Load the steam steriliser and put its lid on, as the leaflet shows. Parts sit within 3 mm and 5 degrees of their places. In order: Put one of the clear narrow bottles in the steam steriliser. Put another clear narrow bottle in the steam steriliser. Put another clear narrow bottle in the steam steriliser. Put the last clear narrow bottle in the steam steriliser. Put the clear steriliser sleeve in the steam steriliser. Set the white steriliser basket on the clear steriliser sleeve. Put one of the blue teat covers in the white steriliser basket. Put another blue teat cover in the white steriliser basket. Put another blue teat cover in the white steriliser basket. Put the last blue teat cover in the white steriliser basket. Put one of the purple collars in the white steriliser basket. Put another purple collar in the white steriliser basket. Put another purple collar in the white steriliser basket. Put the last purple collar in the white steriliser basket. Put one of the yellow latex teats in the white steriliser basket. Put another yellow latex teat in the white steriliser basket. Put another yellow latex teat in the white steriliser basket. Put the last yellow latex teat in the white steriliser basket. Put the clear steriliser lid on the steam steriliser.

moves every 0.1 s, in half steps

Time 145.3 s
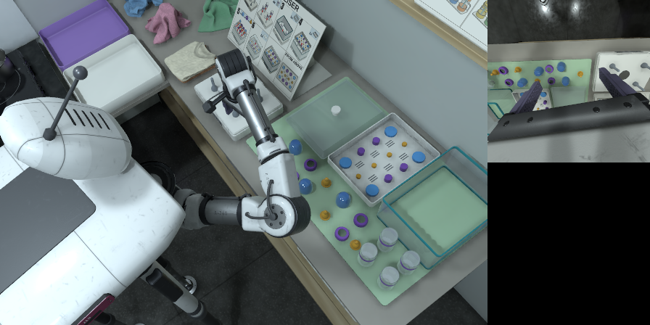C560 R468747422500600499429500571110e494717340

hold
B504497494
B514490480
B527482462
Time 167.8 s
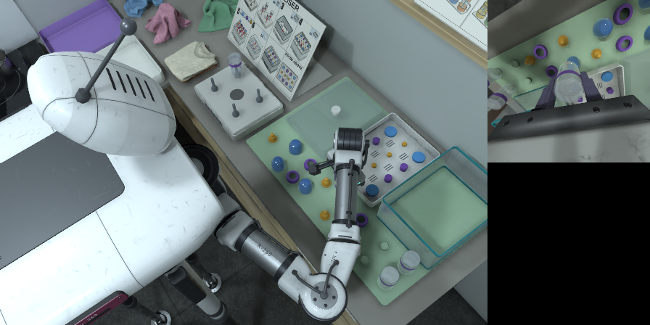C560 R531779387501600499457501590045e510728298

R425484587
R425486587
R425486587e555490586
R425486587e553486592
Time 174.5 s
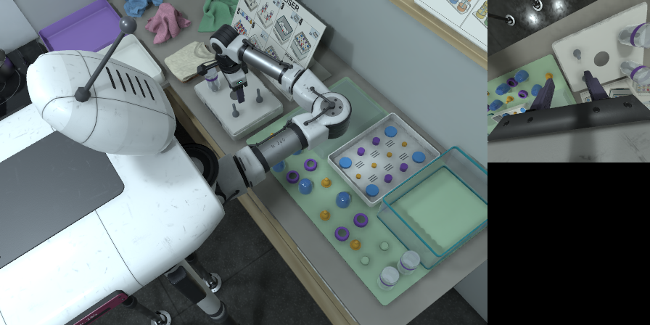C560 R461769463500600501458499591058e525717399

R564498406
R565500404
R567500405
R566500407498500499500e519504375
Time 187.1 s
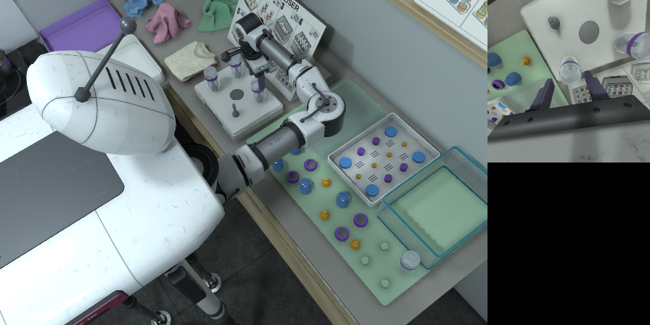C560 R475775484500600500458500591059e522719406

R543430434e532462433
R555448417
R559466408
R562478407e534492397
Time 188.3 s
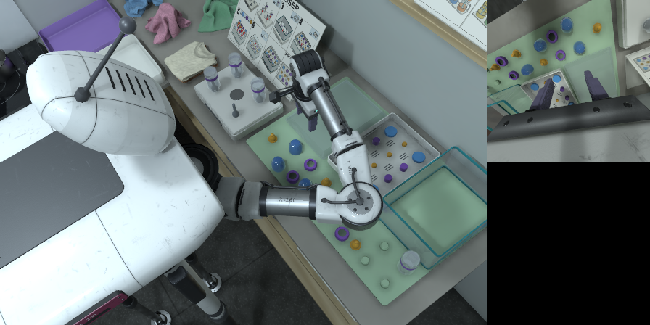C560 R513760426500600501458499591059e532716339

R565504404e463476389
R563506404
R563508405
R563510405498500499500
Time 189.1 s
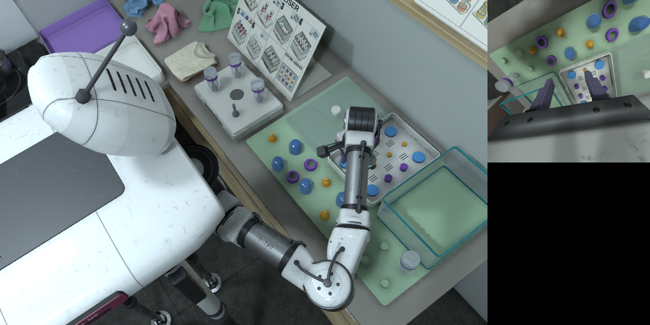C560 R540764385500600500458499591059e513719300

R563516405
R563518405498500499500e458512457
R563520405e462504463
R562522407
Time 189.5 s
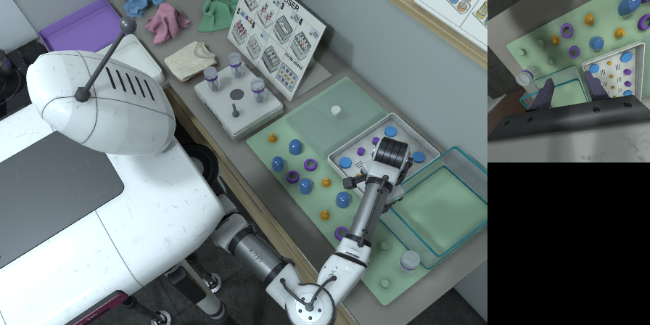C560 R553767365500600500457499590059e504722291

R560526406
R560528406498500499500
R558532410e483512488
R553536421e490510493
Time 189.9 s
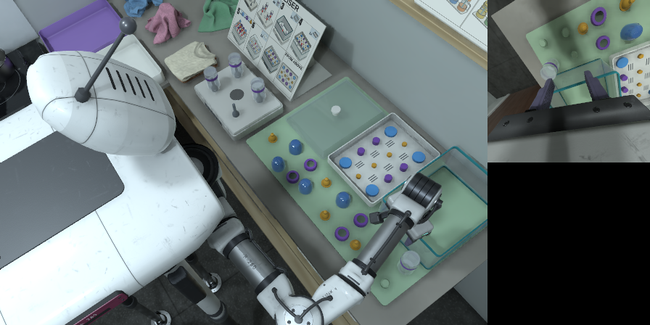C560 R566774345499600500457500590059e498726287

R542540436e490510493
R527540460
R513534482
R503522497
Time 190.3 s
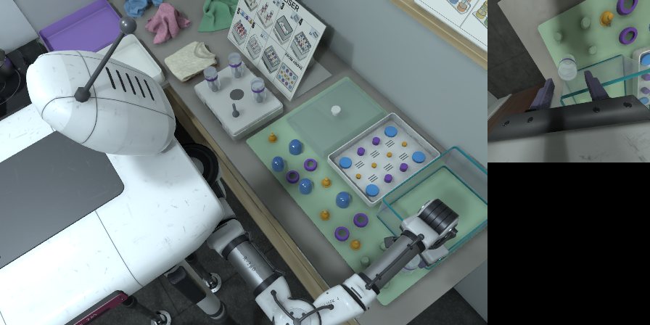C560 R572782336500600500457500590059e497729286

hold
R500502500
hold
hold
hold
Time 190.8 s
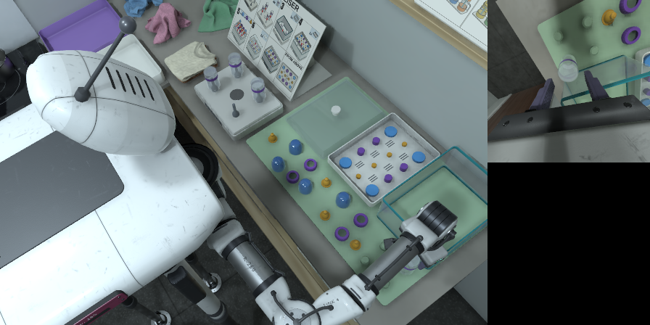C560 R572783336500600500457500590059e497730286

R500520500
R502542496
R502558496
R501560498
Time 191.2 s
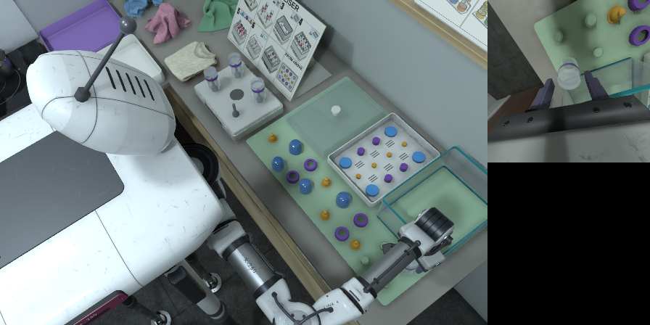C560 R572792335500600500457500590059e497734286

R500550500e497516501
R500534500e501510503
R500516500
R500506500
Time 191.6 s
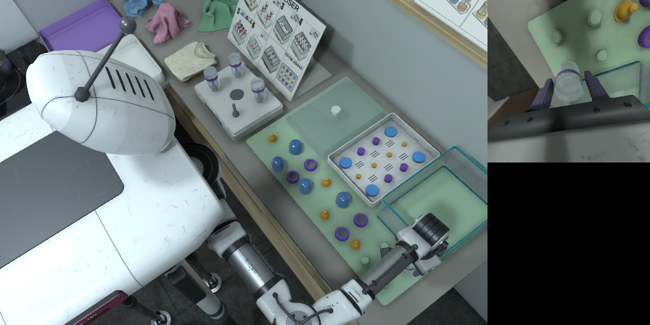C560 R572798335500600500457500590059e496737287

hold
hold
R500500500500500500460
R500500500500500500460
R500500500500500500460
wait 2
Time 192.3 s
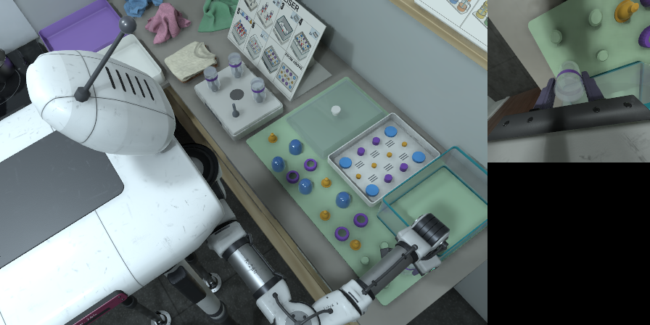C560 R572798335500600500457500590045e496737287

R500500500500500500460
R500500500500500500490
R500500500500500500490
R500500500500500500490
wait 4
R499478502
R495456506
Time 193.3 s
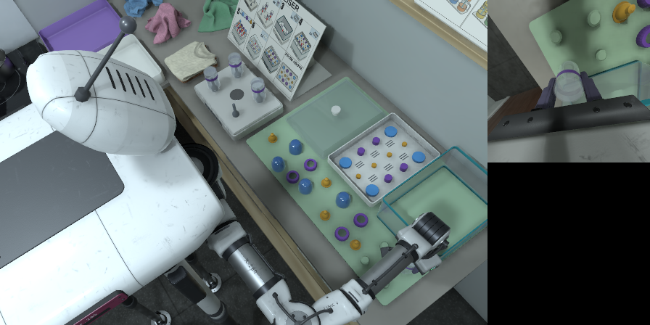C560 R572795336500600500457500590045e496737287

R477442527
R455444552e498476495
R439454571e503478499
R431466581e505488502
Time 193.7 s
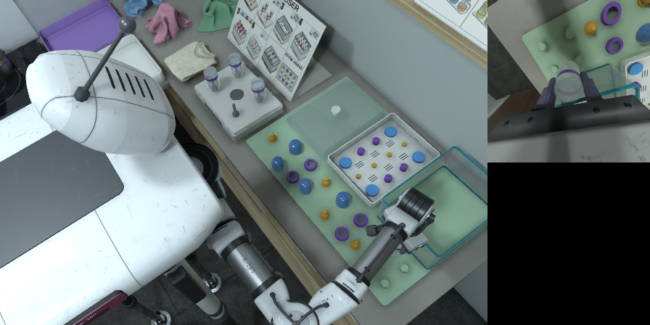C560 R562785347500600499457501590045e496732286

R427472583e510494507
R427476583e514494508
R427478583e523492517
R427480583e528496521
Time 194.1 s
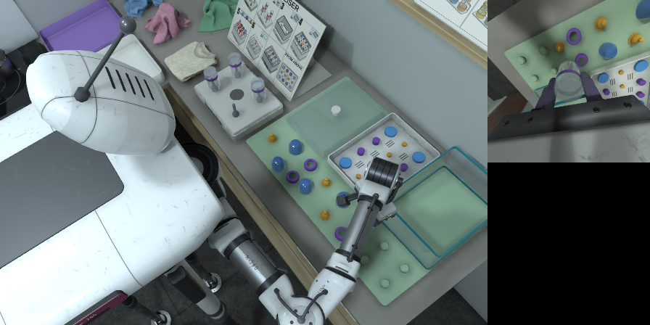C560 R547779365501600499457501591045e499730288

R426482585e535496529
R426484585e540496533
R426486585e545494540
R426486585e551492552
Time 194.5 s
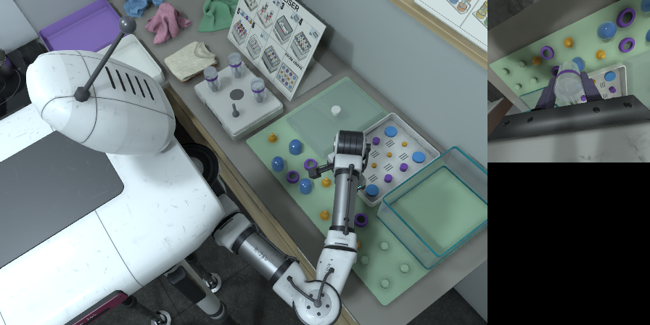C560 R531776383500600499457501591045e507729295

R427486583e553492557
R427486583e556490569
R426488585502500501500e557490574
R426488585e556486585
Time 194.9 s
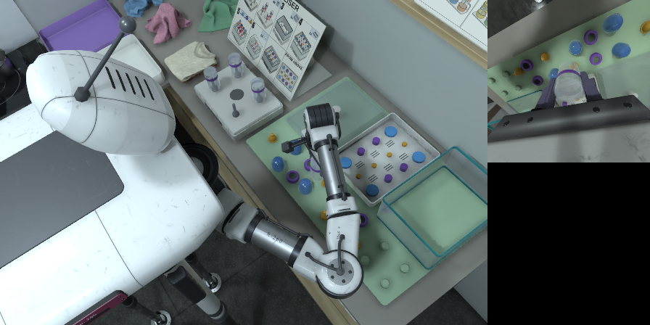C560 R515773401501600499458501591045e520727309

R426488585
R426488585
R426488585
R426490585
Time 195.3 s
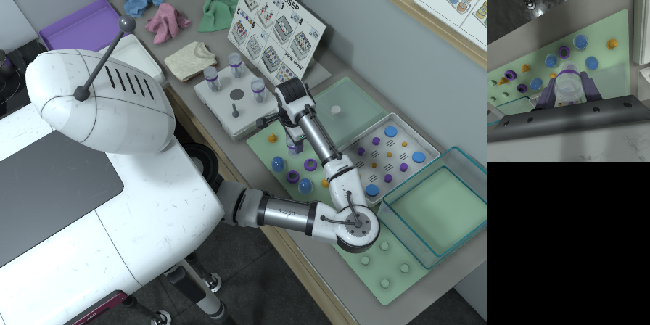C560 R499770419501600499458501591045e531724333

R426492585
R425492583
R425490583e507478624
R426492585e499476623
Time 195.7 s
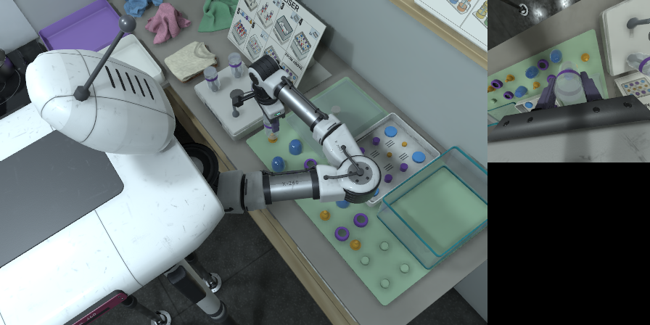C560 R484769437501600499458501591045e535720360

R426492585502500501500e489480620
R426494585e479488620
R427494583e469488618
R427494583e463488611
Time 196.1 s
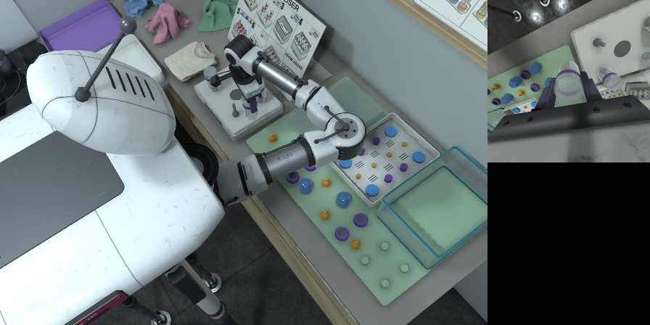C560 R468767455501600499458501591045e530717387

R429496580e458490602
R434500573e458494588
R446504561
R462508546
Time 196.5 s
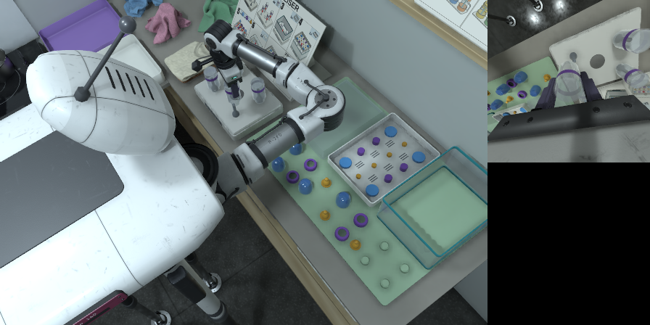C560 R455768469501600499458501591045e521715407

R480512524
R494514508
R500510500
hold
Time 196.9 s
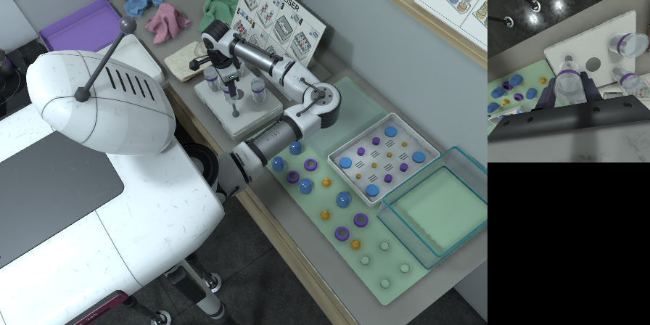C560 R453770471500600500458500591045e519717410

hold
R500500500
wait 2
R503522499
R504544500499500502500
R504558500
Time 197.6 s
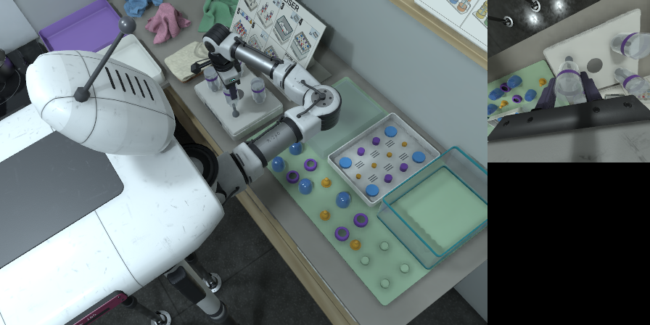C560 R454775471500600499458501591045e519720410

R502562501502500501500e503526497
R500552500
R500538500
R500532500
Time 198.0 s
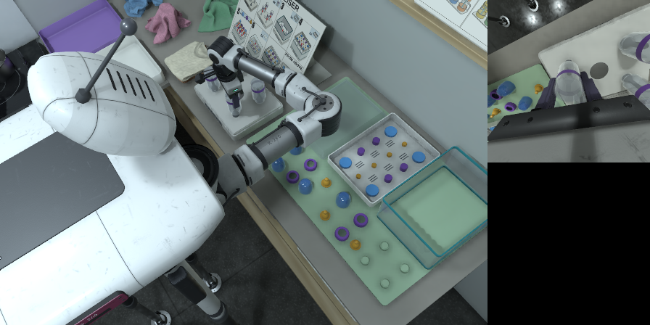C560 R454786471500600500458500591045e520725409

R500528500
R500520500
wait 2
R502506501500500500514
hold
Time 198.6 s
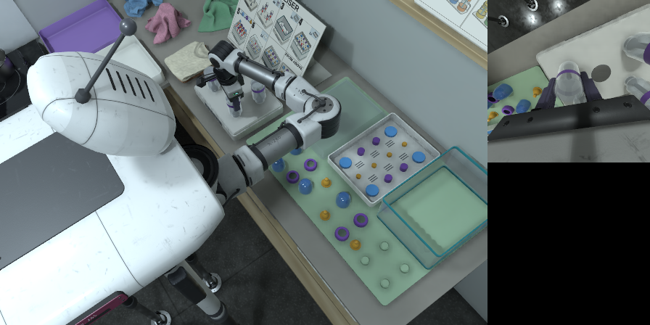C560 R454789471500600500458500591045e520727409

hold
hold
R500502500
hold
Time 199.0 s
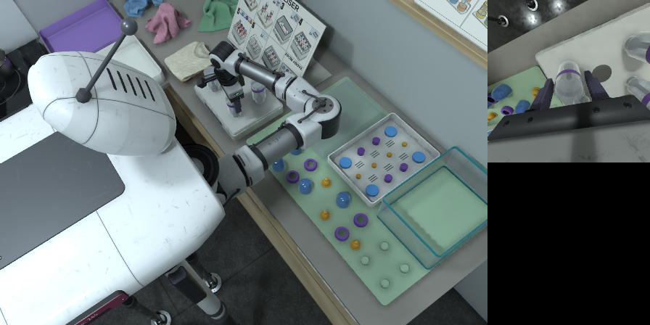C560 R454790471500600500458500591059e520727409

hold
hold
hold
R500476500
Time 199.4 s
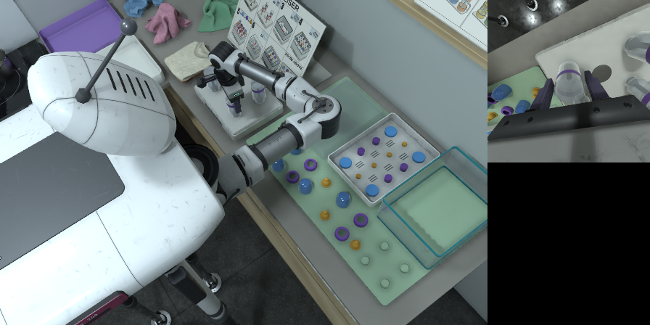C560 R454790471500600500458500591059e520727409

R501450498
R503424497
R514410493e508446486
R544420476500498500500
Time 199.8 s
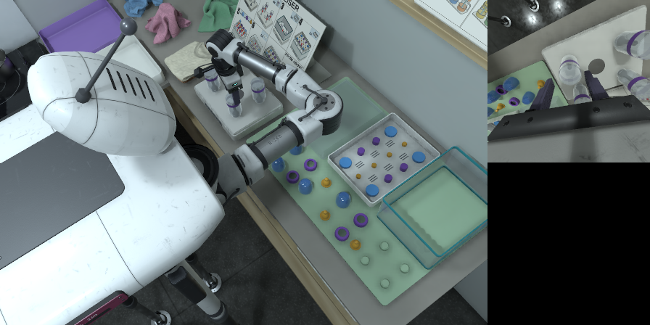C560 R455775471500600500458500591059e521720408

R574442459501498498500
R591466449502498496500
R598480448502498495500
R599490446502496495500e535492399
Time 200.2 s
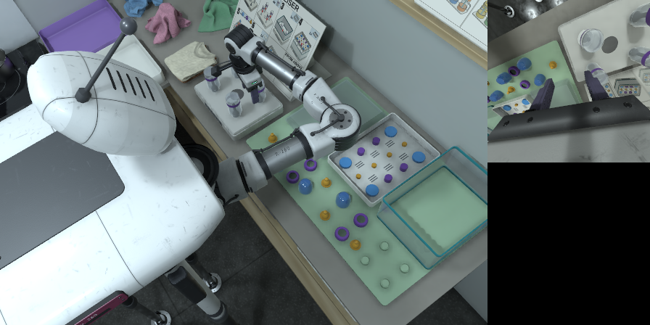C560 R473766461502600502456499590059e529716390

R599494446502496495500
R600498444502496495500
R600500444501496494500
R600500444501496494500e509500399
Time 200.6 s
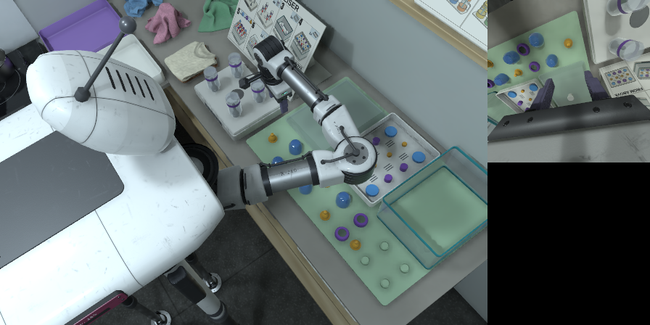C560 R495765449506600504453499588059e534717368

R601500447503498493500
R601500447503498493500
R599500446502496495500
R600500444502496495500e487504417
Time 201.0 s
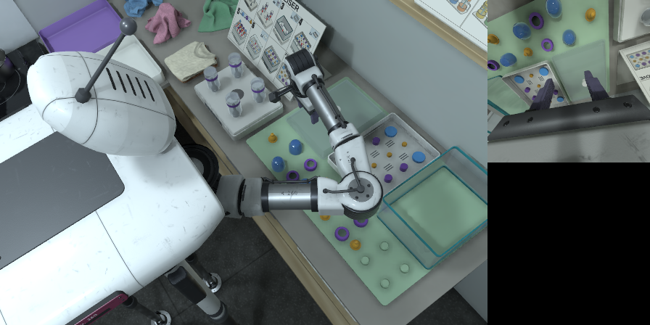C560 R516765437510599507451498587059e534718347

R600500444501498494500e485502421
R600500444501498492500e483506426
R599500446503496493500e480508432
R599500446502496495500e480504438
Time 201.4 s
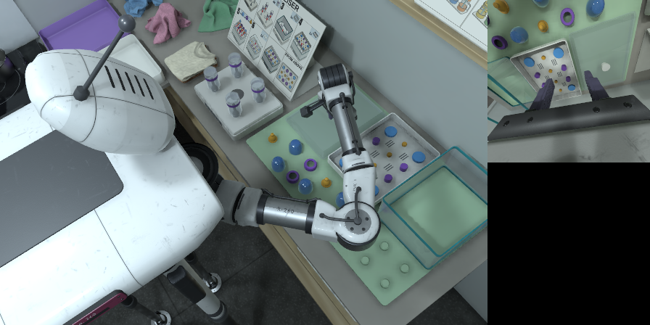C560 R537765426514599510448499586059e530720331

R600498444502498495500
R600498444503498493500
R600500444501496492500
R599502446501496494500e487506470
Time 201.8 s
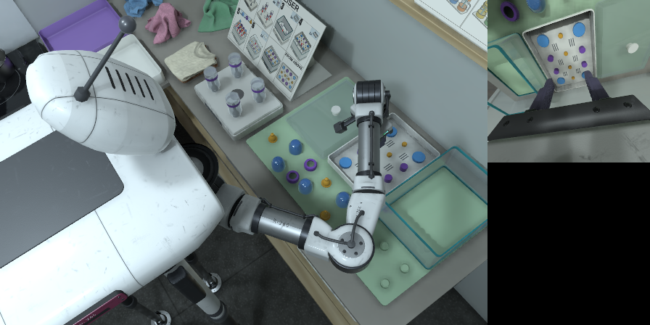C560 R558765414517598512446499584059e526722321

R601504447502498495500e489502475
R599510446502498495500e489506480
R595516446502498495500e490512482
R581528453
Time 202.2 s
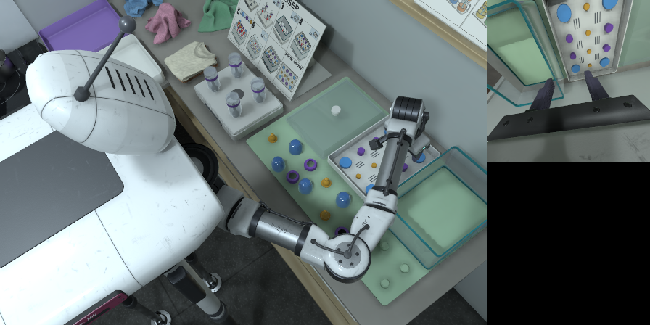C560 R580767402520597514444499583059e524723316

R562538464
R538542480499500497500
R516536494
R503522499
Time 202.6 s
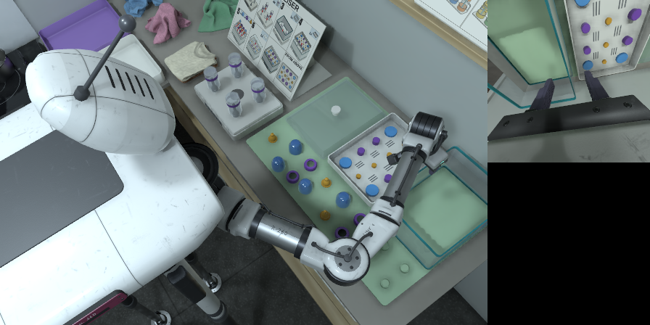C560 R589775397521597514444500583059e524728316

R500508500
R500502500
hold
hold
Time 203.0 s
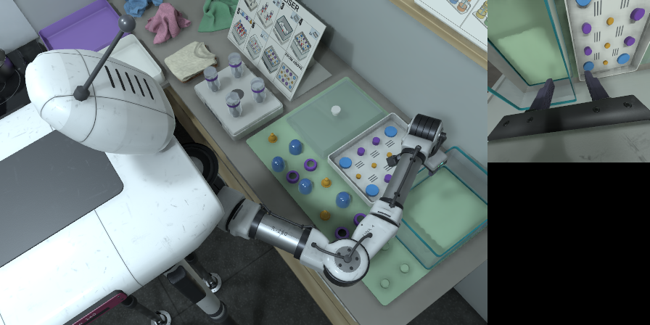C560 R589777397522597514444500583059e523729316

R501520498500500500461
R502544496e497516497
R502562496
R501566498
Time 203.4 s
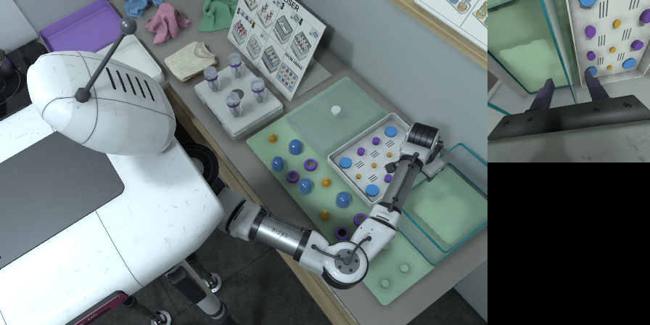C560 R589786397521597514444500583052e523732316

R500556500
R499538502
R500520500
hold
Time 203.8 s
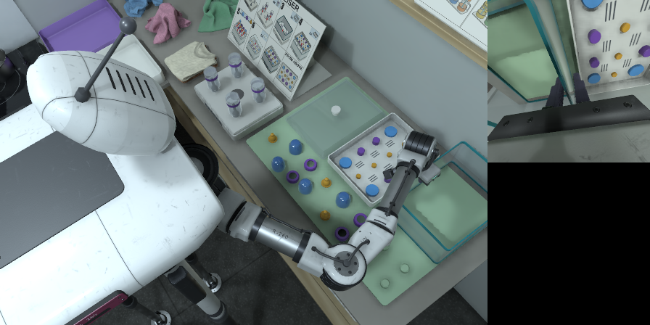C560 R589794397521597514444500583020e522737316

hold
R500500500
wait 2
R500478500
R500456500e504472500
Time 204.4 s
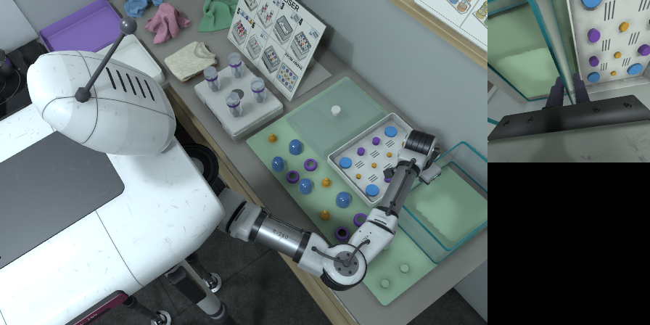C560 R589791397522597514444500583020e522737316

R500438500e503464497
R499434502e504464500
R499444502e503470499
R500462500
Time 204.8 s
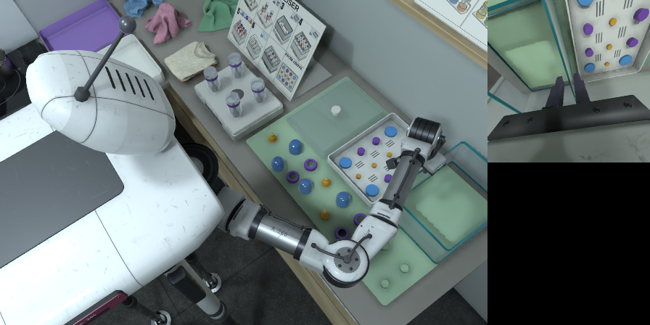C560 R589778397522597514444500583020e523729316

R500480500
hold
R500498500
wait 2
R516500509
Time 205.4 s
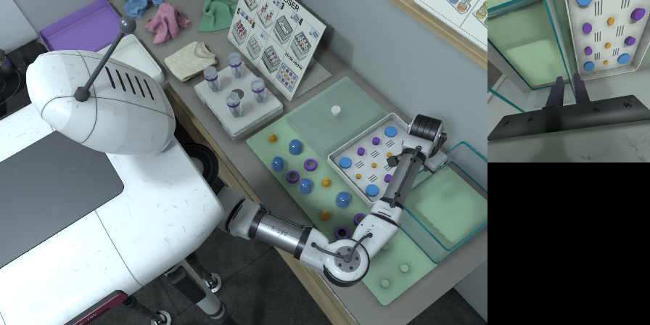C560 R589777397522597514444500583020e523728316

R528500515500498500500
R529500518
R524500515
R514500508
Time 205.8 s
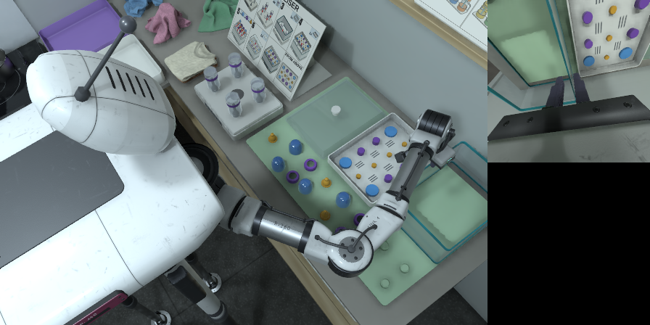C560 R595777400521597514444500583020e526728321

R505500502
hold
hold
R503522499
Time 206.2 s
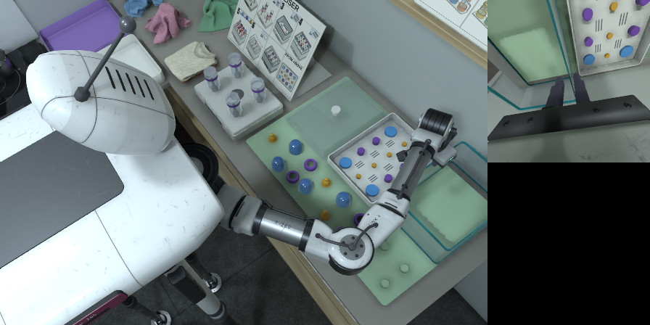C560 R595777401521597514444500583020e526728322

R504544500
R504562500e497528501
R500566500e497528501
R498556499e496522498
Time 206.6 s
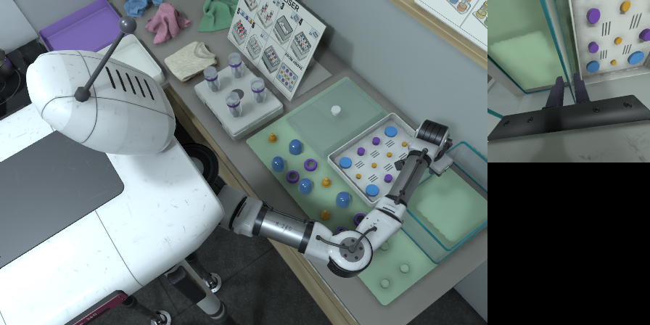C560 R596788400521597514444500583020e526734322

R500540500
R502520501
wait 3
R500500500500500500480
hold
